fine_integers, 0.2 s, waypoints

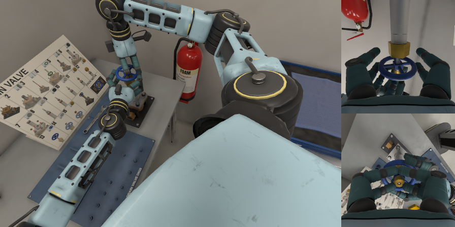R 489 -322 257, 1 0 -100, -87 50 0, 0, tips 19 -7 109, 19 7 108, -19 16 106, -19 -12 106. L 492 -302 232, 58 -81 -7, 81 58 -1, 73, tips 19 45 131, 19 -44 131, -19 -47 131, -19 47 131. Base. Head -52 58. Camera 94 -55 669, 33 -42 -85, -79 -61 0
48898,-32192,25710,-15738,27136,-41,0,1859,-662,10866,1857,692,10819,-1857,1592,10646,-1857,-1200,10646,49186,-30165,23214,7689,15107,-7246,7278,1856,4463,13093,1857,-4435,13113,-1857,-4697,13107,-1857,4682,13125,0,0,0,-9103,10098

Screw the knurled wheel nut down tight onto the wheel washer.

48818,-32328,25170,-15769,27243,-92,0,1859,-588,10771,1857,570,10746,-1857,1372,10756,-1857,-1023,10751,49313,-30156,23114,7790,15078,-7294,7317,1856,4479,13092,1857,-4411,13091,-1857,-320,12274,-1857,285,12300,-2,-3,1,-9097,10096
